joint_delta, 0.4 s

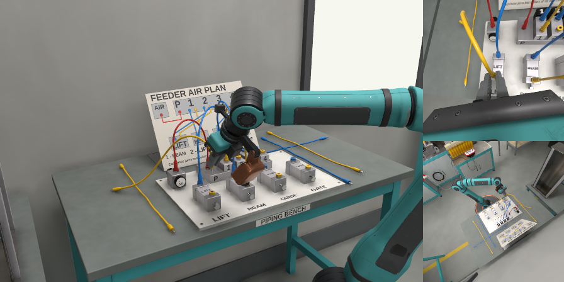R joints -65 -33 124 -24 63 -134, 286 293 168, 52 25 -82, 43 -90 0, 11. Camera -724 596 623, 90 -27 -35, -29 -96 -3

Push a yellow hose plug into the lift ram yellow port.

R502498558487447526489
